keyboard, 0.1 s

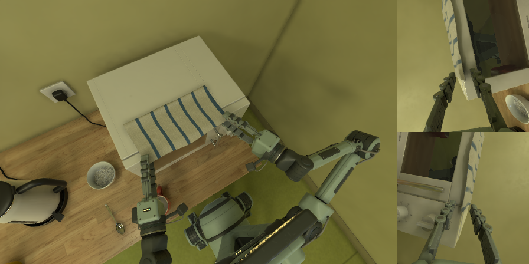R 119 554 251, -72 20 66, -10 -98 18, 38. L -131 555 106, -21 20 96, 11 98 -18, 38. Camera 824, 3 93 36, 100 -4 0

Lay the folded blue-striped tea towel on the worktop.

R> x38 L> x38
